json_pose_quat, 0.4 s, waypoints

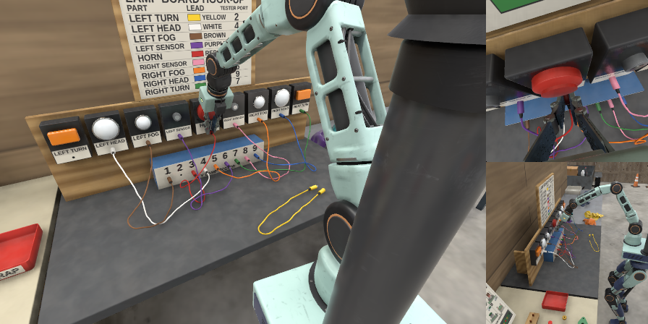R 680 107 197, 49 7 -87, 14 -99 0, 13. Base. Camera -158 268 558, 81 -28 -52, -33 -94 -1
{"arm": {"position": [0.680, 0.107, 0.197], "rotation": [0.017, -0.964, -0.069, -0.255], "gripper": 0.013}, "base": [0.000, 0.000, 0.000]}

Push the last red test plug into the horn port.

{"arm": {"position": [0.692, 0.109, 0.196], "rotation": [0.018, -0.964, -0.069, -0.258], "gripper": 0.000}}
